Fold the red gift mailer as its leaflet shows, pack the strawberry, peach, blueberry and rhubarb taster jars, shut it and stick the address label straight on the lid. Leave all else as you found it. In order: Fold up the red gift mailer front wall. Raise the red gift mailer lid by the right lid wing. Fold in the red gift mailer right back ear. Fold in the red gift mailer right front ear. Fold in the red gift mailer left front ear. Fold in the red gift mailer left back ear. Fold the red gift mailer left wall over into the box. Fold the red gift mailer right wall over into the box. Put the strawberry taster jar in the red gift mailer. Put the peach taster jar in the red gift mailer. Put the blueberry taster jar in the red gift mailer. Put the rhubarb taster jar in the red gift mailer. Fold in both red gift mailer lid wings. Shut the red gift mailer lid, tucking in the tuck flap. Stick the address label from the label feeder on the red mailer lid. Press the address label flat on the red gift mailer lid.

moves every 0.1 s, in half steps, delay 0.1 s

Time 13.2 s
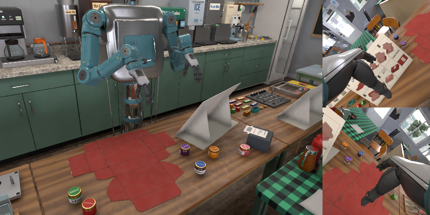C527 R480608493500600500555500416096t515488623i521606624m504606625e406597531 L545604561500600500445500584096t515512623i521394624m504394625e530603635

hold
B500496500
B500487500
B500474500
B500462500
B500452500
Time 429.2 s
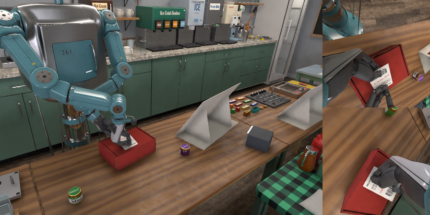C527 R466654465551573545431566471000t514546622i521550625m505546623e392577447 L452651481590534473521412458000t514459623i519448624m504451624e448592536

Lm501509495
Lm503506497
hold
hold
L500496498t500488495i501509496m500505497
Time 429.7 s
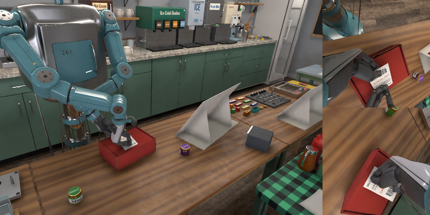C527 R466654465551573545431566471000t514546622i521550625m505546623e392577447 L452651481590534473521412458000t514458623i519447624m504450625e448592536

R498510502 L502494498t500501500i500501500m498501499
L500494500i499500500m499500500
L500494502t500502500i499499499m499499499
L498496504t500502500i500499499m500499499
R496508502 L493498507t500503500i500499499m500499499
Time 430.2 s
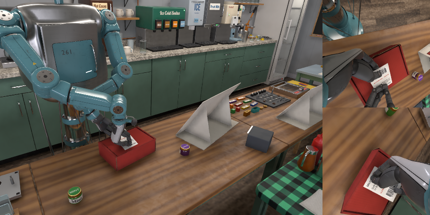C527 R466654465551573545431566471000t514546622i521550625m505546623e392577447 L452650481590534473521412458000t514459623i518443625m502446626e449592536

L489500511t500508501i501494500m500492499
L486500515i501493500m501490499
L484500516t501505501i502493500m501490499
L484504518502500500500t501503500i502496500m502492500
L484506518i502499500
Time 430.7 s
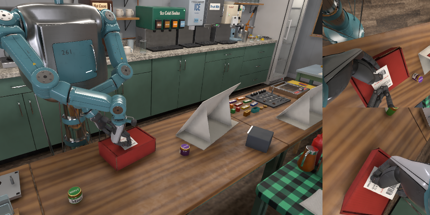C527 R466654465551573545431566471000t514546622i521550625m505546624e392577447 L449649484590535473522412458016t515467624i520434625m503437624e449593537

R500504500 L484506518i501503500m502496501
R500504500 L484502518i500504500
L484500518m501497502
R500502498 L484498518
R500504498 L484496518m499503500
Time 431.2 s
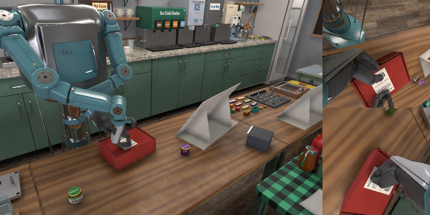C527 R466655466551573545431566471000t514547622i521550625m505548624e392577447 L445650488590535473521412457018t515469624i521437625m505433625e448595540

L484494516m499504500
L486490515
hold
L498498502
L500500500
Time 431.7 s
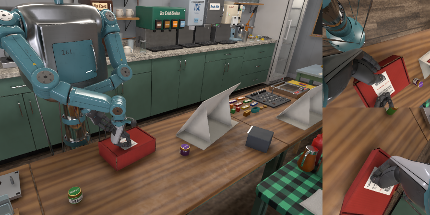C527 R466655465551573545431566471000t514547622i521549625m505548624e392577448 L442648492590535474521412457016t515469624i521437625m504437626e447596542

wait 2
L507500493497500510500
L512500485492500521500t501496499i500502499m500502499
L516498484489500527500t500500501i500501501m500503500
L516498486491500527500t500498501i500502501m500505500
L516498486491500525500t500498501i500503501m500505500
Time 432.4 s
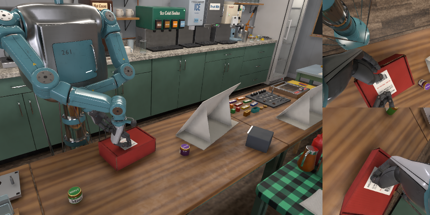C527 R466655465551573545431566471000t514547622i521549625m505548624e392577448 L443648489585544472532413461013t515467624i521438625m505439625e452595544

L516498484491500525500t500495500i500506500m500505500
L516500484491500527500t500494500i500506500m500505500
L516502484491500527500t500495500i500507500m500505500
L516506484489500527500t500495500i500506500m500505500
L516508484489500525500t500496499i500504499m500501500
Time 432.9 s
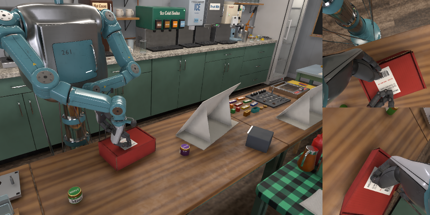C527 R466655465551573545431566471000t514547622i521549625m505548624e392577448 L446649485573561468552421468001t515462625i521445626m505447626e459594549

L516512486491500525500t501488496i500509496m500504498
L515514488491502525500t502482493i499513494m500506497
L513518489492502523500t504470486i498519491m500510495
L511522493494500517500t503479492i499511495m500505498
L506516497t503484494i499508496m501503499
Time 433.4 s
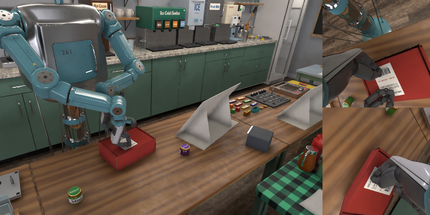C527 R466655465551573545431566471000t514547622i521549625m505548624e392577448 L449652481557573462569432473000t513458624i521452625m504452624e463593554

L502506498t502493498i498504498m501501500
Lt503481492i497511494m501505497
Lt504478490i498515493m500506496
Lt504477490m500507496
Lt505475488i498517492m500508496
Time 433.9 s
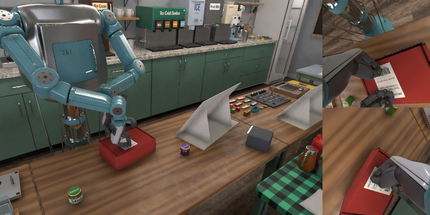C527 R466655465551573545431566471000t514547622i521549625m505548624e392577448 L450654481555574462571435474000t514455624i521450625m504451625e464593555

Lt506478490i502517493m501507497
Lt505482492i501515494m502506497
Lt503487495i498510496m502504498
Lt503487495
Lt504484494i500513495m500506497
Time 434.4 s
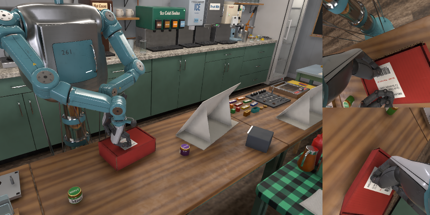C527 R466655465551573545431566471000t514547622i521549625m505548624e392577448 L450654481555574462571434474000t513454623i519449626m504450625e464593555

Lt503486494i498512495m500505497
Lt503489496i498510496m500504498
Lt503491496i499509496
Lt503489496i499510496
Lt503487494i499511495m501505497
Lt504484493i499513494m501506497
Lt504483493
Lt504479491i498516493m500508496
Li497515493
Lt504485493i498513494m500506496
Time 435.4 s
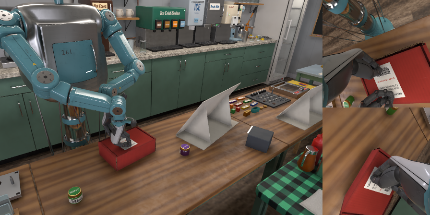C527 R466655465551573545431566471000t514547622i521549625m505548624e392577448 L450654481555574462571434474000t513453623i522449625m504450625e464593555

Lt504490496i500510496m501505498
Lt504489496i499510496
Lt504485494i499513495m501506497
Lt503488495i498511495m501505497
Lt503492497i498508497m500504498
Lm500504498
Lt503488495i498510495m500505497
Lt503491496i498509496m501504497
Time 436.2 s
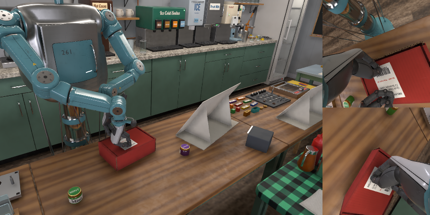C527 R466655465551573545431566471000t514547622i521549625m505548624e392577448 L450654481555574462571434474000t513453623i522449626m504450626e464593555

Lt503490496i499510496m501505498
Lt505482492i499515493m501508496
Lt505481491i498516493
Lt504485494i497512495m501506497
Lt503487494
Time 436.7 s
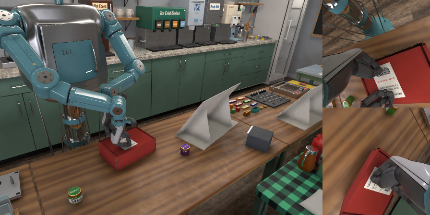C527 R466655465551573545431566471000t514547622i521549625m505548624e392577448 L450654481555574462571434474000t514452623i523451625m504450625e464593555

Lt503488495i497510496
Lt504490496i499510496m500505497
Lt504490496i499510496
Lt503491496i499509496
hold
L500504500t504488495i498510495m501506497
L500508500t504484493i497513494m501507496
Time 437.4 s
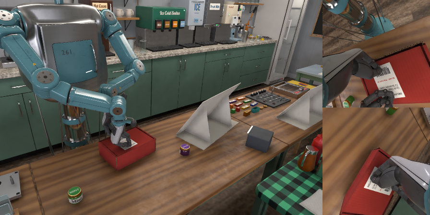C527 R466655465551573545431566471000t514547622i521549625m505548624e392577448 L450654481555574462571434474000t513452623i522451625m504450625e464593555

R500500500 L500508500t504482492i497514494m501508496
L502508500t506481491i499515493
Lt505485493i499513494m501508496
L502504502t503490496i496506497m501506497
L504502502t504488494i498509496m501507496
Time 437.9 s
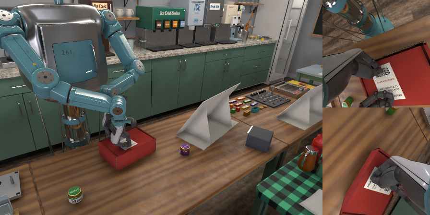C527 R466655465551573545431566471000t514547622i521549625m505548624e392577447 L450656481555574462571435474000t513450622i522453624m504449626e463593555

L504502502t506486494
L506502505500500500500
hold
hold
Lt504487494
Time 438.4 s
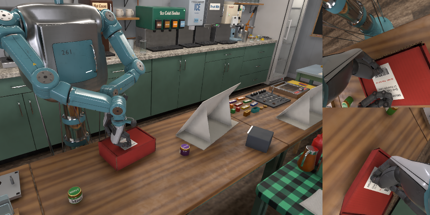C527 R466655465551573545431566471000t514547622i521549625m505548624e392577448 L451656481555574462571435475000t513450622i523454624m504449626e464593556

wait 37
L502502502
L502504502
L504504502
L506504505
hold
L506504505
hold
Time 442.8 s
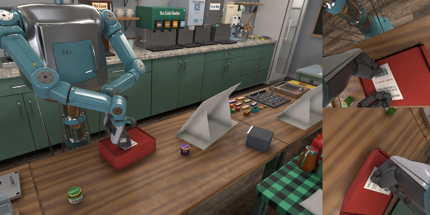C527 R466655465551573545431566471000t514547622i521549625m505548624e392577448 L451656482554574461571435475000t514450622i523454624m504450625e464593556

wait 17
R500504500 L502506502
R500506500 L502508502
R500508500 L502508500
L502510500
R502508498 Lt503487494i497508496
L502508500
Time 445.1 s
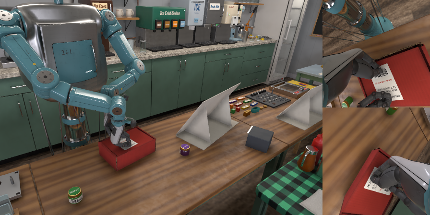C527 R466656465551573545431566471000t514547622i521548624m505548624e392577448 L451656482554574461571435475000t514451622i523454624m504451625e464593557

hold
Lt504486494i498509496
Lt504485493i499510495
Lt504486494i499509496
Lt504487494i498508496
Li496506497
Li498508496
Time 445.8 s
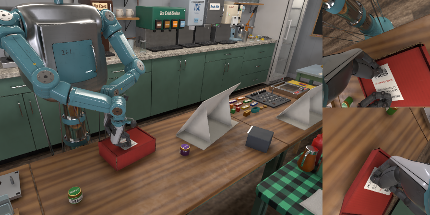C527 R466656465551573545431566471000t513547622i521548624m505548624e392577448 L451656482554574461571435475000t514450622i522454624m504451625e464593557

Lt504486494
hold
Li497508496
Lt503488494i497507496
hold
Lt504486493i499509495
Lt505482491i498512494m501506496
Lt504481490m501507496
